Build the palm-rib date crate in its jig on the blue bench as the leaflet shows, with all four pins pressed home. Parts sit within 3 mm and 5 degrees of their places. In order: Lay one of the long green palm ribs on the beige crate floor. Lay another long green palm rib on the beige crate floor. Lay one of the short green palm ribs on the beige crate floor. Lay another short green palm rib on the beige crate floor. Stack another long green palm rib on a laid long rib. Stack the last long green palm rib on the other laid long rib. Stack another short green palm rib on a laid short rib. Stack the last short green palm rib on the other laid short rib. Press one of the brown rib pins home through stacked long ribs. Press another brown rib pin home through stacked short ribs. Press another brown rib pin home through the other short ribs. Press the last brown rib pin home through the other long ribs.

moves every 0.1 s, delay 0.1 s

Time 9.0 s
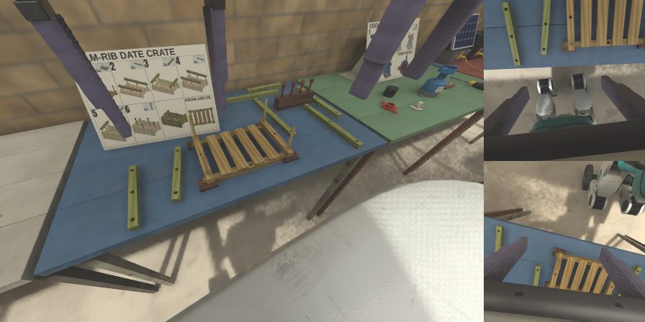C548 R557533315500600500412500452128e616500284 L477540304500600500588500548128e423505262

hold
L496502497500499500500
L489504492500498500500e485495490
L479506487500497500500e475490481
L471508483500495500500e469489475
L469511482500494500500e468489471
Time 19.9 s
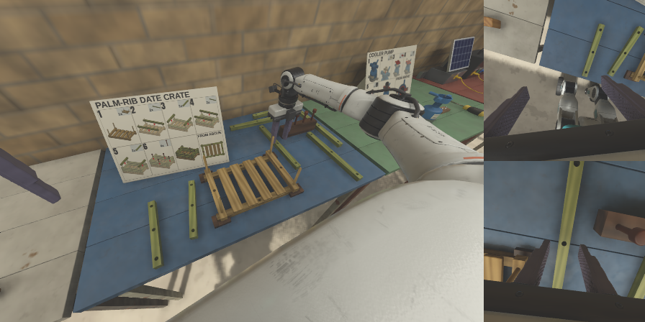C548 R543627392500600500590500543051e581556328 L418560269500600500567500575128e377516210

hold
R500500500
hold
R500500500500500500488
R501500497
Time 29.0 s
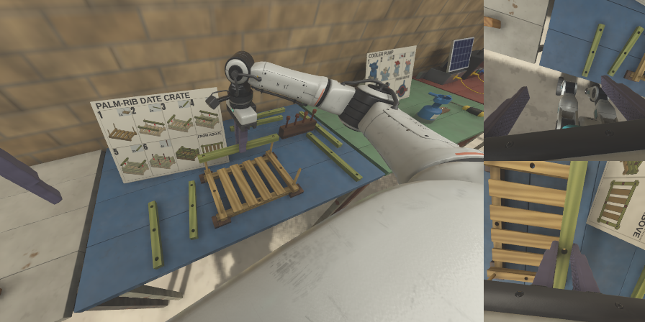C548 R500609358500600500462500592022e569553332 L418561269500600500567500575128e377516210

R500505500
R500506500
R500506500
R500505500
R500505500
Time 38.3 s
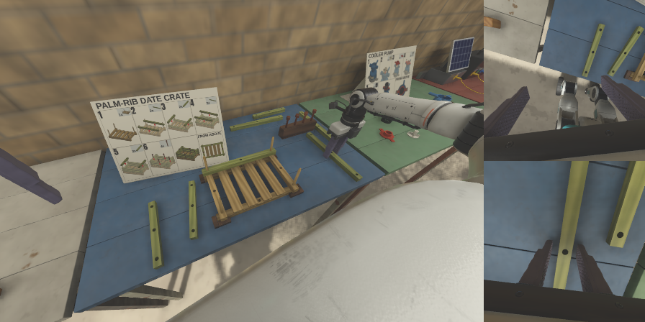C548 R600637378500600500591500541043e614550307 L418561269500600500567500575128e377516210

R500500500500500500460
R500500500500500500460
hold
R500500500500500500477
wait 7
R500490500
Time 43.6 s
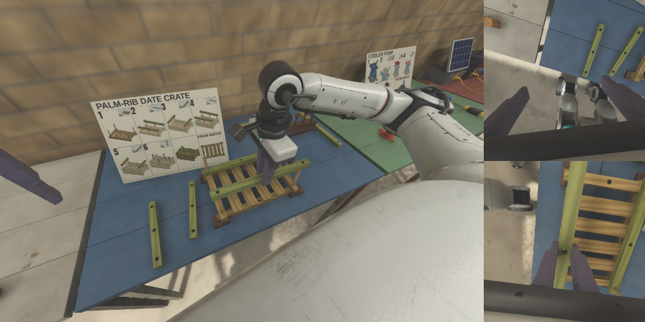C548 R516602319500600500461500592022e589551326 L418561269500600500567500575128e377516210

R500506500
R500505500
R500505500
R500505500
R500505500
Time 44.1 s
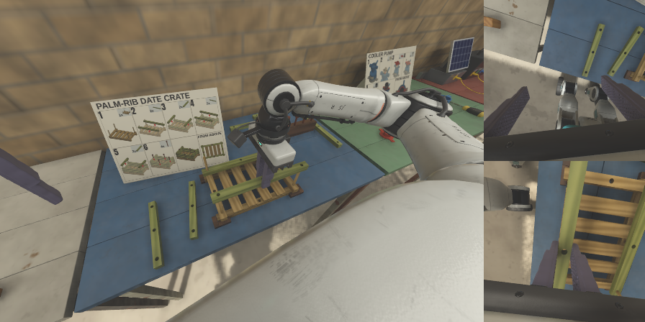C548 R516606319500600500461500592022e590553325 L418561269500600500567500575128e377516210

R500506500
R500506500
R500505500
R500505501
R501505501
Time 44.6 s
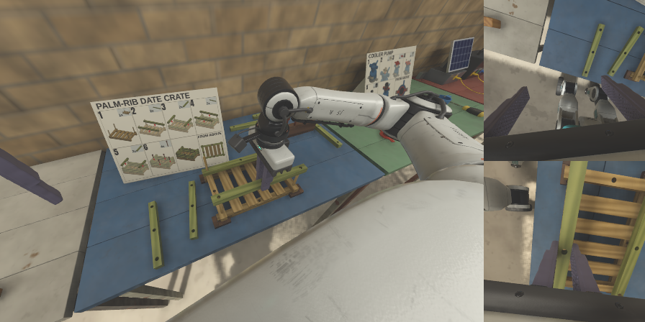C548 R516609319500600500461500592022e590554325 L418561269500600500567500575128e377516210

R500505500
R500505500
R500505500
R500505500
R500505500
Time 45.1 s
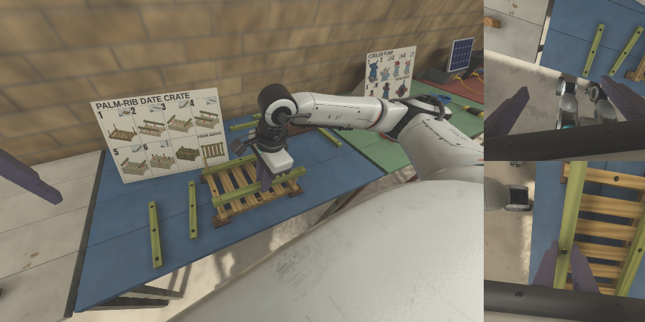C548 R516612319500600500461500592022e591555324 L418561269500600500567500575128e377516210

R500506500
R500506500
R500505500
R500505500
R500506500
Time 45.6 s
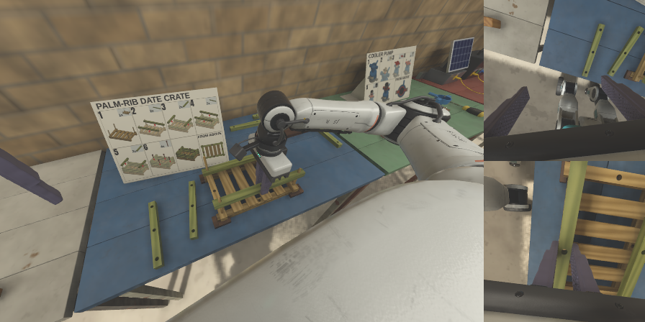C548 R516615319500600500461500592022e591556324 L418561269500600500567500575128e377516210

R500506500
R500505500
R500505500
R500505500
R500505500
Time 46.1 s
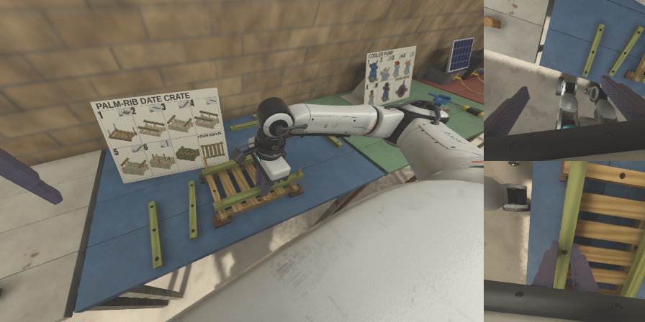C548 R516618319500600500461500592022e591558323 L418561269500600500567500575128e377516210

R499505500
R499505500
R500505500
R500505500
R500505500
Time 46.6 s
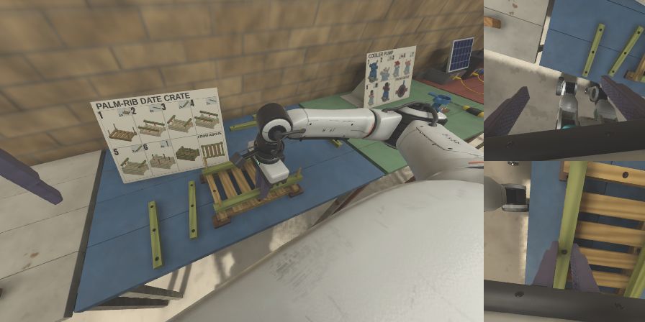C548 R516621319500600500461500592022e591558323 L418561269500600500567500575128e377516210

R500506500
R500506500
R500505500
R500505500
R500505500
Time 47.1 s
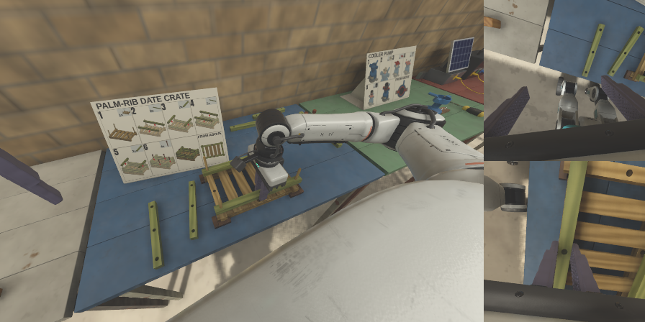C548 R516624319500600500461500592022e591560323 L418561269500600500567500575128e377516210

R500505500
R500506500
R500506500
R500505500
R500505500
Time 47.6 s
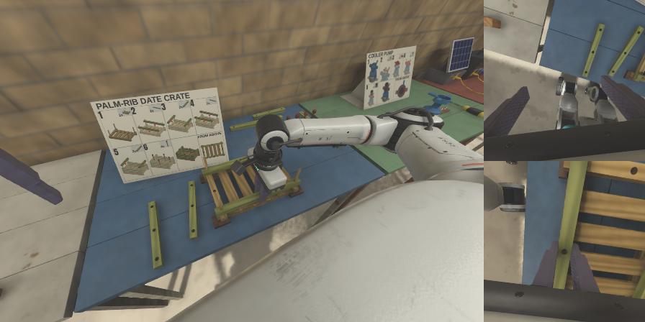C548 R516627319500600500461500592022e591561322 L418561269500600500567500575128e377516210

hold
R500500500
hold
hold
hold
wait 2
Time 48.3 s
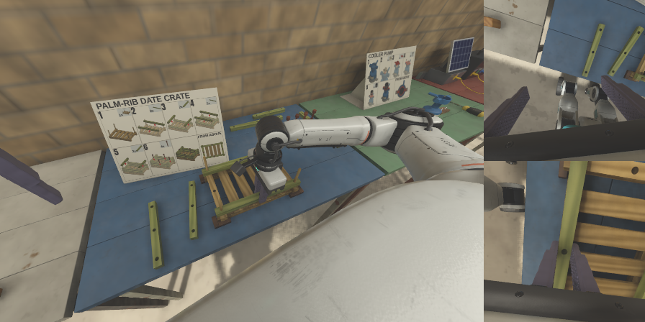C548 R516627319500600500461500592022e591561322 L418561269500600500567500575128e377516210

R500500500500500499521
hold
hold
hold
hold
hold
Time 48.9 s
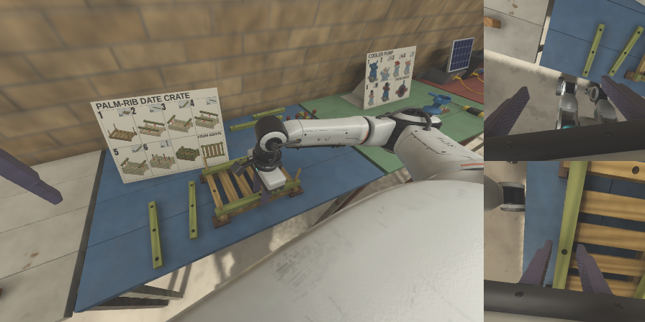C548 R516627319501600500461500592043e591561323 L418561269500600500567500575128e377516210

R499491500500501501500
R499480500
R501469500500502500500
R501462501500505500500
R496463501500510500500
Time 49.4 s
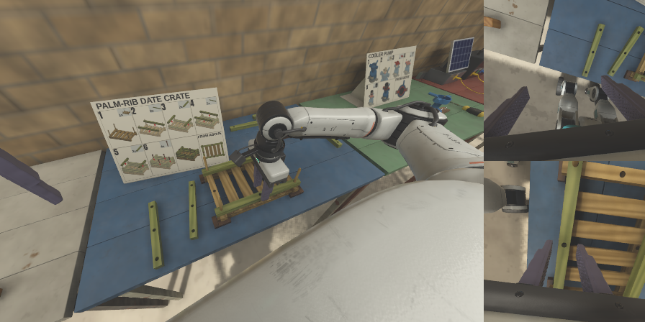C548 R516615320499600501466499594043e591557324 L418561269500600500567500575128e377516210

R491469501499514500500
R486476502499516499500
R482483502500517499500e479490511
R481488502500517500500e481485510
R481491502500517500500
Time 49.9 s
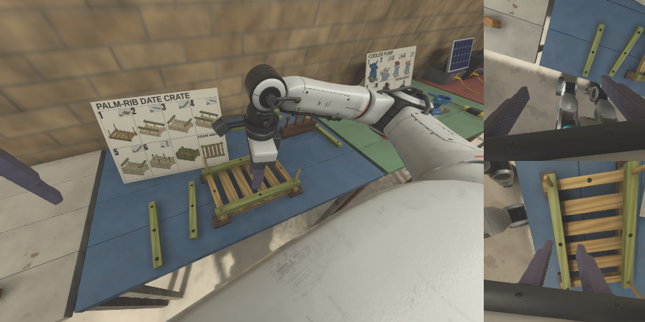C548 R508602321500600500495500600043e581551329 L418561269500600499567500575128e377516210

R482494501500517500500
R482497500500517500500e482495505
R482499500500517500500e484490505
R481500500500517501500e482491504
R480500499500517501500
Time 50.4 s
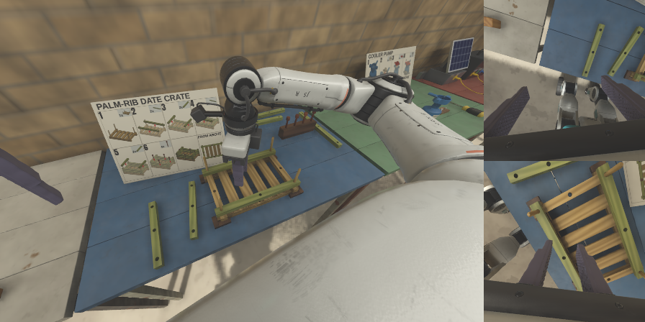C548 R498601321500600500528500596043e571548332 L418562269500600499567500574128e377516210

R479500498500517501500
R479501497500517500500
R478501498500517500500
R477501498501517500500
R476501497501517500500
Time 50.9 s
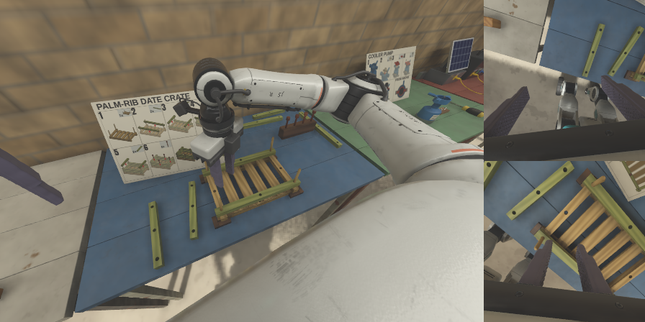C548 R487601320500600500556500583043e561548333 L418562269500600499567500575128e377516210

R476501496500517500500
R476502496500517501500
R476503496500517501500
R477503495500517501500
R478503496500517500500
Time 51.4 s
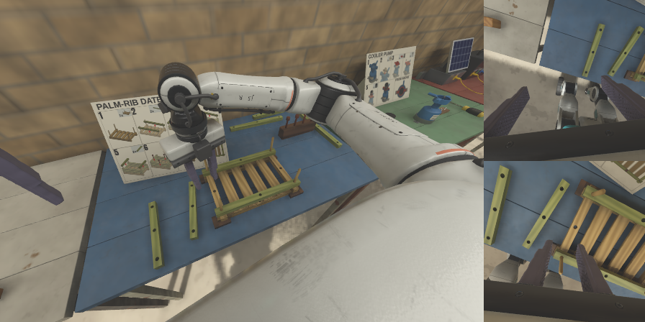C548 R472602317500600500582500558043e545548333 L418562269500600499567500575128e377516210

R478504497500517500500
R478508497500517500500
R478515497500517501500
R480526497501515501500
R484535498501512500500
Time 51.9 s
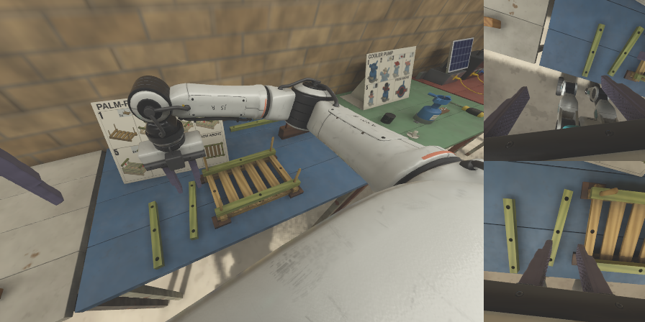C548 R460610316500600500596500529043e534552330 L418562269500600500567500575128e377516210

R491541498500507500500
R497541499500503501500
R500534500
R501524501
R500513500
